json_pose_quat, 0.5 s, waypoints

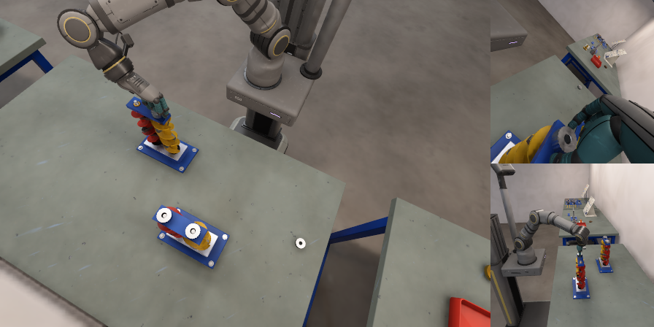R 459 -154 1014, 0 0 -100, 7 100 0, 24, tips 13 13 104, 13 63 105, 6 37 62. Base. Camera 707 188 1502, -41 -12 -90, -44 89 8
{"arm": {"position": [0.459, -0.154, 1.014], "rotation": [0.002, 0.037, 0.999, -0.001], "gripper": 0.024, "thumb": [0.013, 0.013, 0.104], "index": [0.013, 0.063, 0.105], "middle": [0.006, 0.037, 0.062]}, "base": [0.000, 0.000, 0.000]}

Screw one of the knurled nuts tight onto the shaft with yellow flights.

{"arm": {"position": [0.459, -0.153, 1.013], "rotation": [-0.002, -0.083, 0.997, 0.001], "thumb": [0.013, 0.015, 0.105], "index": [0.013, 0.063, 0.106], "middle": [0.006, 0.037, 0.063]}}
